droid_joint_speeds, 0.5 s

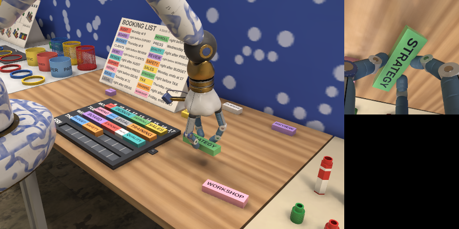R joints 42 45 10 98 -7 32 -28, 493 -280 81, 12 -1 -99, 99 -2 12, 33, tips 0 -30 147, 18 12 146, -19 11 147. Torso joints 566. Base. Camera -108 -722 514, 66 61 -44, 68 -73 1

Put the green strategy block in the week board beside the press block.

[-0.31, -0.32, -0.06, 0.68, 0.00, -0.36, 0.29, 0.87, 0.000, 0.000, 0.000, 0.000, 0.000, 0.000, 0.000, 0.000, 0.000, 0.000, 0.000, 0.000, 0.000]
